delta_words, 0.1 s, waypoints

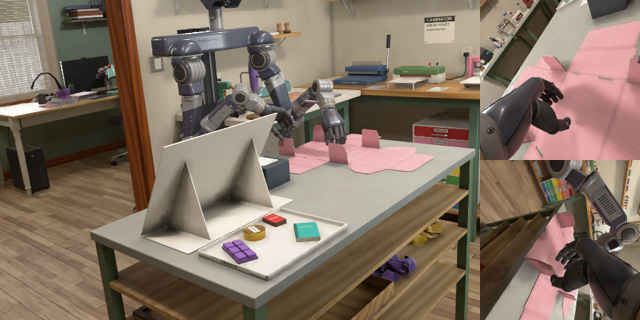R 134 452 1928, 42 82 -39, 69 -1 73, 32, tips 15 24 124, 21 70 126, 4 71 125, -12 73 122, -27 75 109. L 310 499 1910, 0 100 0, -18 0 98, 44, tips 15 -18 124, 21 -76 125, 4 -77 125, -13 -77 122, -28 -78 110. Base. Camera 1385, -2 27 96, 100 9 0

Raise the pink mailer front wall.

R right 5 down 26 near 6 tipaway 0 close 17t500508500i500490500m500490500r500490500l500489500 L left 1 down 29 near 7 ccw 1 close 2t500498500i500502500m500502500r500502500l500499500 B501501500
